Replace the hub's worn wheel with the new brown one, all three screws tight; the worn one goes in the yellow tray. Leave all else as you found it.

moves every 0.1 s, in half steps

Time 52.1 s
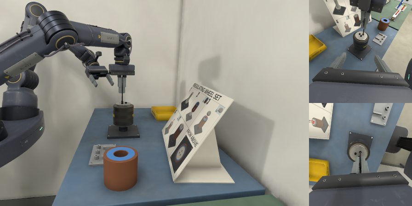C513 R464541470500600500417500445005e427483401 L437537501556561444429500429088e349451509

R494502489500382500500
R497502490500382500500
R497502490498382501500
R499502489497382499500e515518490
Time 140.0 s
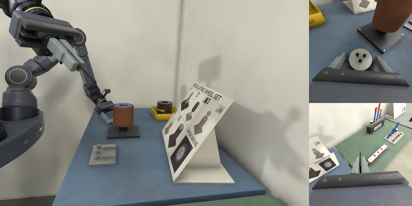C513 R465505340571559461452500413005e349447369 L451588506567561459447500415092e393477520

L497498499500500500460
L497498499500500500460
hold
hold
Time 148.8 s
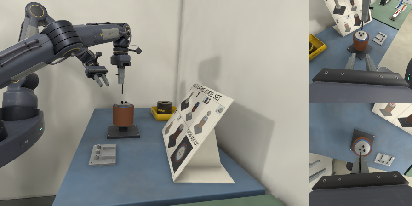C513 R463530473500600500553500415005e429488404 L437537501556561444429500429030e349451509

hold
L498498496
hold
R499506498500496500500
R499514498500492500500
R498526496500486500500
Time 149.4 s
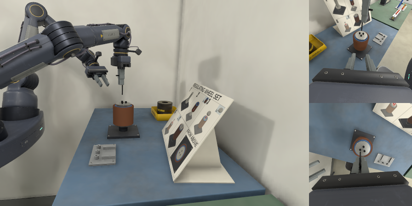C513 R463531473500600500555500416005e429489404 L437537501556561444429500429030e348451509

R498532496500480500500
R498528496500482500500
R498518496500490500500
R497512499
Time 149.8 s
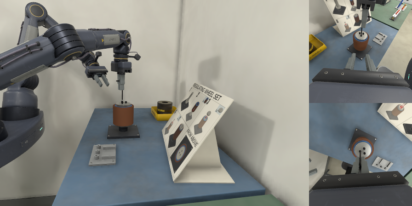C513 R463538472500600500565500424005e431491402 L437537501556561444429500429030e348451509

R497510499500502500500
R497506499500522500500
R497500499502548499500
R498500501502580499500
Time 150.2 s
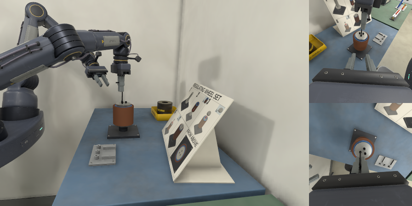C513 R463539473500600500551500414005e431490402 L437537501556561444429500429030e348451509

R498498501500604500500e495496507
R499498503500614500500
R499498503500616500500
R501500502499618498500
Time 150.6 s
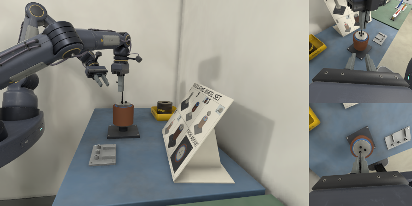C513 R463539474500600500471500404005e429489403 L437537501556561444429500429030e348451509

R501502502499616498500e495496512
R503504501500616500500
R504504500500616500500
R504502498498616501500
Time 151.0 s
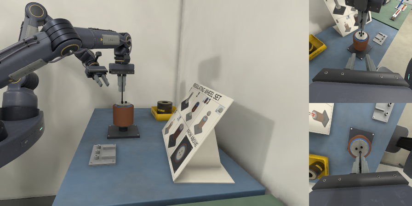C513 R464540475500600501408500461005e428487405 L437537501556561444429500429030e348451509

R504502495498616501500
R504502495498616501500e495496507
R503502494498616501500
R502502492497616499500
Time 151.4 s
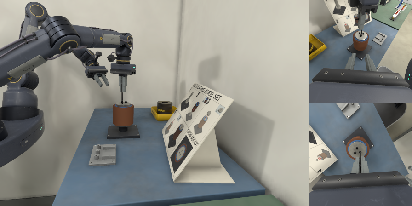C513 R465540475500600500407499537005e426485407 L437537501556561444429500429030e349451509

R502502492497614499500
R500502491498614501500e493494504
R499502489500616500500e496494500
R497502490500616500500
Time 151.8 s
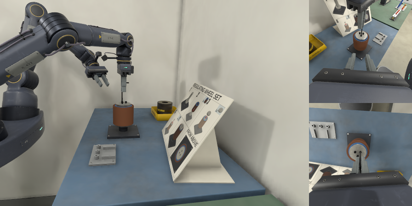C513 R466540474500600500469500595005e424482407 L437537501556561444429500429030e349451509

R497502490498616501500
R495502491498616501500
R493502492500616500500
R492502493500614500500e490488503
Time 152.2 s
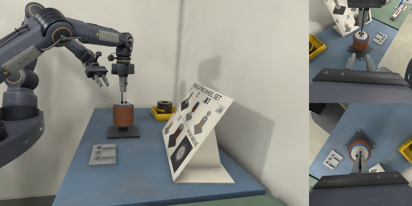C513 R466540473500600500553500585005e421479408 L437537501556561444429500429030e348451509

R493502495500616500500e491490505
R493502495498616501500
R492502498500608500500
R494502497500568500500
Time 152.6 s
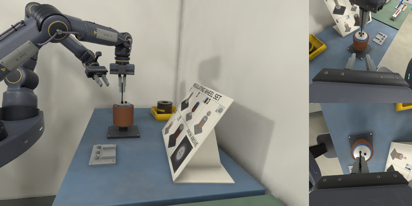C513 R464540472500600500600500504005e418476409 L437537501556561444429500429030e349451509

R496502497500522500500
hold
hold
R498494496500492500500
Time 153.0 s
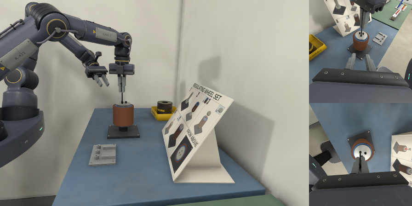C513 R464540472500600500600500494005e417475409 L437537501556561444429500429030e349451509

R499486498500480500500
R501486497500444500500
R504494498500406500500
R504498500500390500500
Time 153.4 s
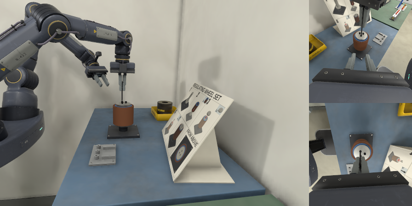C513 R465538472500600500594500534005e419477409 L437537501556561444429500429030e348451509

R503498501500388500500e519520494
R501500502500390500500
R501498502500388500500
R502498504500388500500
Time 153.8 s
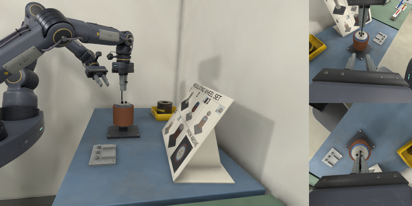C513 R466538473500600500537500593005e422480408 L437537501556561444429500429030e348451509

R500500504500386500500
R497500504500390500500
R495498503500388500500e512516498
R495498503500386500500
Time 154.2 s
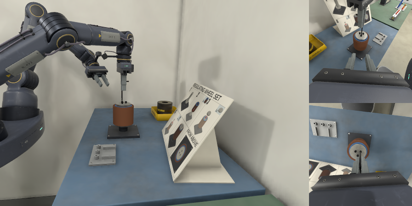C513 R466538474500600500454500589005e424483408 L437537501556561444429500429030e348451509

R494498501500388500500
R494498501500386500500
R493498499500386500500
R493498499500386500500e511514494
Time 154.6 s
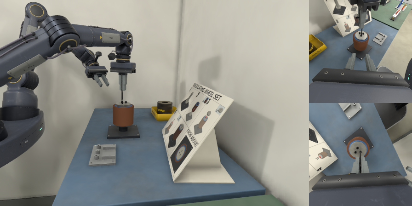C513 R465538475500600499406500533005e426485407 L437537501556561444429500429030e348451509

R492498498500388500500
R493500495500390500500
R493498495500386500500
R494498494500388500500
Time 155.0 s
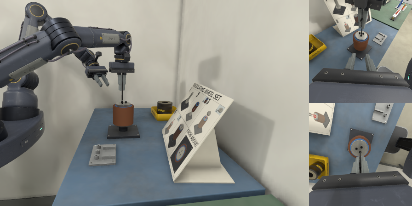C513 R464538475500600499418500442005e427486405 L437537501556561444429500429030e348451509

R494500494501388502500e512514489
R494500494500386500500e514516488
R496498493500388500500
R497498490500386500500
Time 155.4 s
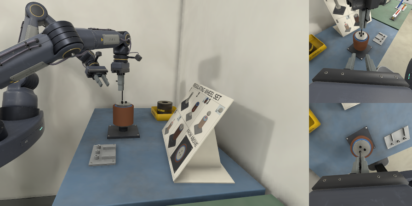C513 R463538474500600499490499400005e430489403 L437537501556561444429500429030e349451509

R500498491500392500500
R501498493502414499500
R498500496501444502500
R498506496500472500500
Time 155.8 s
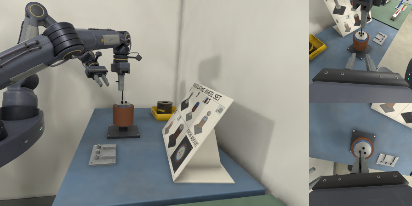C513 R463538473500600500551500414005e431490402 L437537501556561444429500429030e349451509

R499512498500492500500
R499508498500510500500
R499504498500526500500e503508501
R497500499500562500500
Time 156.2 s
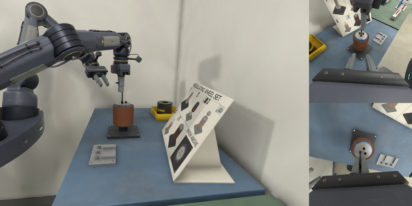C513 R463540473500600500547500412005e431491402 L437537501556561444429500429030e349451509

R496500502500598500500
R499500503499614498500
R499500503499614498500e492494511
R501500502500616500500
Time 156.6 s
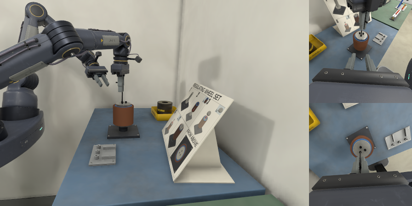C513 R463540474500600500471500404005e430489403 L437537501556561444429500429030e348451509

R503500501500618500500
R503500501497618499500
R504502500497616499500
R504500498500618500500e496496509
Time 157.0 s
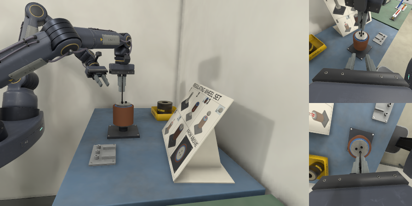C513 R464540475500600500408500461005e427486406 L437537501556561444429500429030e348451509

R505500497500618500500
R504500495500614500500
R503500494497618499500
R503500494497616499500
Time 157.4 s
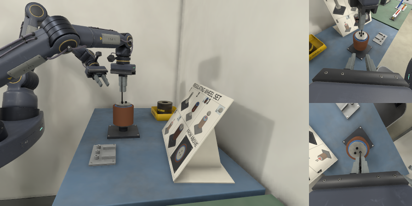C513 R465540475500600500412500548005e425485407 L437537501556561444429500429030e348451509

R502500492498614501500e496496505
R501500490500614500500
R500500491500614500500
R499500489498616501500
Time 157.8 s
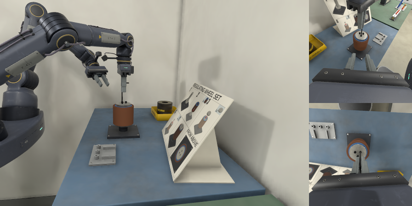C513 R466540474500600501480499598005e424482407 L437537501556561444429500429030e348451509

R497500490498614501500
R495500491499616498500e491488500
R493500492499616498500
R493500492500614500500
